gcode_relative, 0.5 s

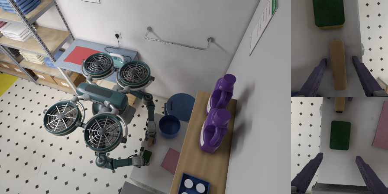R 371 -271 102, 0 21 -98, 100 -1 0, 80. L 357 -79 25, 0 -21 -98, -100 0 0, 62. Camera 597 -506 1449, -26 48 -84, 93 36 -8

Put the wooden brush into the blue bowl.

T2 G91 G1 X-0.4 Y-0.6 Z-1.2 A0.0 B0.0 C0.5 S58.0
